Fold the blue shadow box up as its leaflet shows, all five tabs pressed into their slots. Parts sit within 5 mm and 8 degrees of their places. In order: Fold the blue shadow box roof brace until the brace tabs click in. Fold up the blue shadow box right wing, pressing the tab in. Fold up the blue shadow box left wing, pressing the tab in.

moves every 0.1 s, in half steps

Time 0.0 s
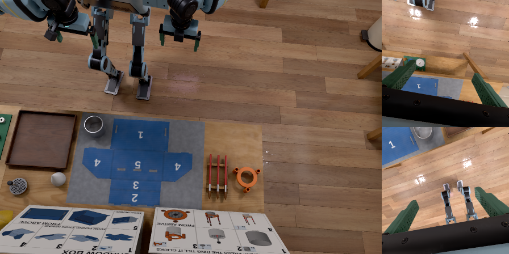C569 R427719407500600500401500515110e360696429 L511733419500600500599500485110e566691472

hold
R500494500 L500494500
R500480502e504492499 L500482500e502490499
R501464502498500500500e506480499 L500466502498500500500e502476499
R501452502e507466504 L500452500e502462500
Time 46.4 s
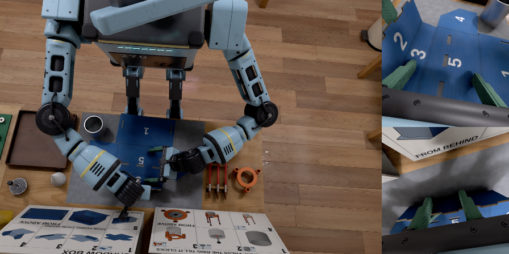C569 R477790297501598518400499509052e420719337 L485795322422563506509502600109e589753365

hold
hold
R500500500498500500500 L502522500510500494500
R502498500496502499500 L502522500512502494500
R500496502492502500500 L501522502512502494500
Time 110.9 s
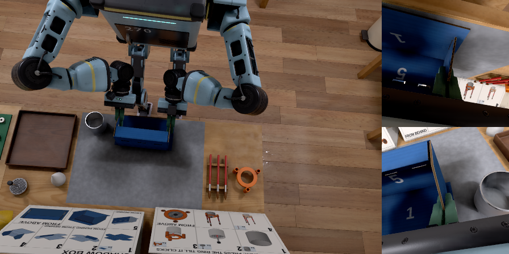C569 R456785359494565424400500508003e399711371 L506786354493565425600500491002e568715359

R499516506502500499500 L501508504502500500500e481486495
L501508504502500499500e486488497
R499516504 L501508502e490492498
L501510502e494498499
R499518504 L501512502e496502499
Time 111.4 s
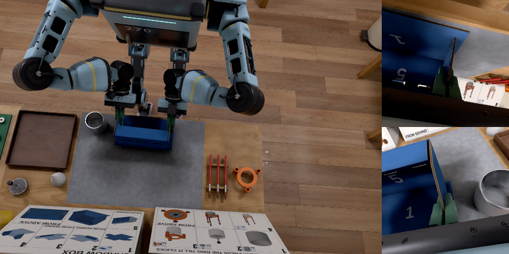C569 R456786359494564423400501508003e400712371 L506787354493565424600500491002e564712358

Le496504499
Re504504499 L500514502
hold
R499518504504500501500
hold
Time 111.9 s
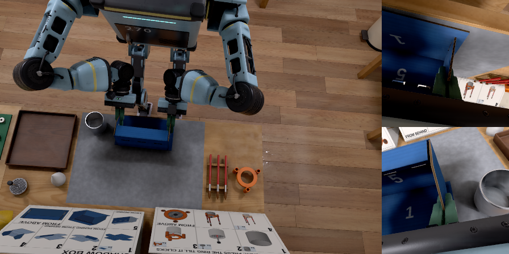C569 R456786359494564423400500508003e400711371 L506787354493565424600500491002e563712358

hold
R500514502 L500510502
R500512502 L500506500
R500508502 L500502500
R500506502 L500500500
R500504502 L500496500
R500502502 L500494500
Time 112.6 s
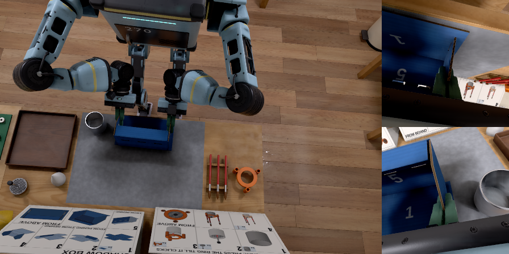C569 R456786359494564424400500508003e400711370 L506786354493565424600500491002e564711357

R500500502 L500494500
R498500501
hold
hold
R500504500 L500502500
R500506500 L500506500
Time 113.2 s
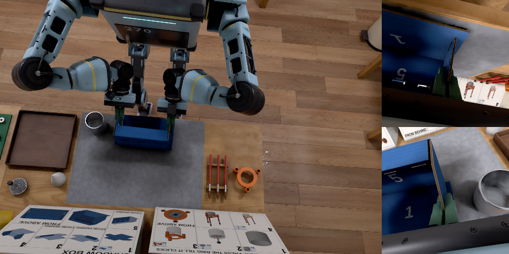C569 R456786359494565424400501508003e400711371 L506786354494566425600499491002e564710357

R500508502 L500508500
R500508502 L502508500
R500508502
hold
L500502500
hold
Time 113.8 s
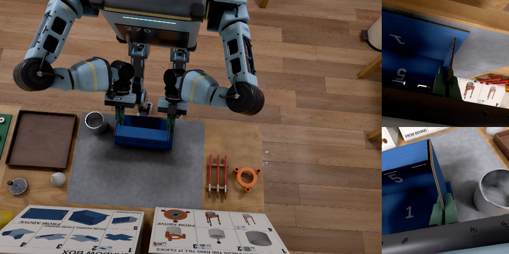C569 R456786359494564424400500508003e400711370 L506787354493565424600500491002e564712358

R500508502504500499520 L500502500502498500520
hold
hold
hold
hold
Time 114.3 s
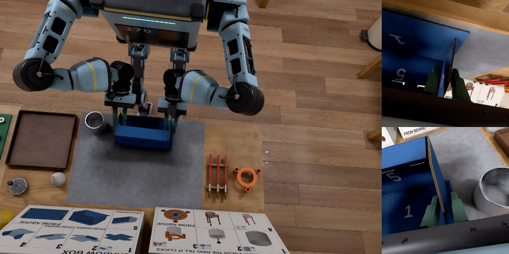C569 R456787359494565425400500508023e400711371 L506787354493565425600500492022e564712358

R501496504502500500500 L501496504504500499500
R502490509506500499500 L502490509506500499500
R503482515511500498500 L503484515511500498500
R502478519515500499500 L501478521517500498500
R501470521521500499500 L503468523521500499500
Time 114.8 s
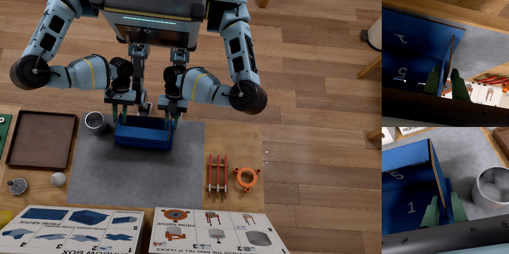C569 R456783362494571430400500508023e398708371 L506783357494571430600500492022e566708358

R500464525527500498500 L504464526525500498500
R502458527530500497500 L502460525529500499500
R502456527531500497500 L502456525531500497500
R503452523533500498500 L501452523533500498500
R500452518533500498512 L501450521533500498512
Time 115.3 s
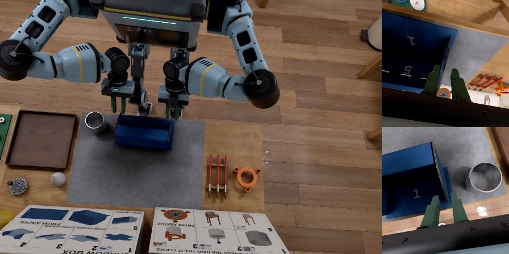C569 R457772369496587452400500508023e390695374 L507772364496588452600500492022e574695359

R497452514533500498500 L507450516533500498500
R491452510531500497522 L512452511531500497525
R485456511529500499500 L515456508531500497500
R481462510529500499512 L517460506530500497513e536470521
R480468506525500498500 L518468504525500498500e535476518
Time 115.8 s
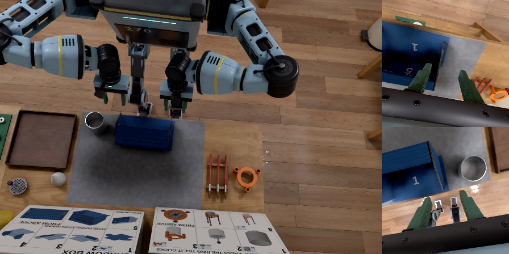C569 R454759372498598478400500508060e380685381 L510759367498598479600500492060e584685365

R481474504521500499506 L518474500519500498506
R487482503515500499500 L515482499515500499500
R492488500508502500500 L509488498508500500500
R496496501 L504496499504500499500
hold
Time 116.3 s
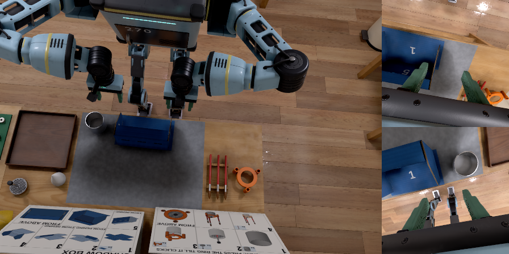C569 R451755373499599490400500509066e376684385 L513754367499600490600501491066e589683368

hold
hold
L502502500
hold
hold
R500500502
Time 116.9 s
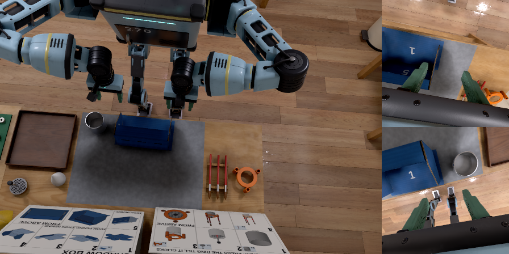C569 R451755373499599490400500509066e376684385 L513754367499600490600500491066e589683368

hold
hold
hold
hold
hold
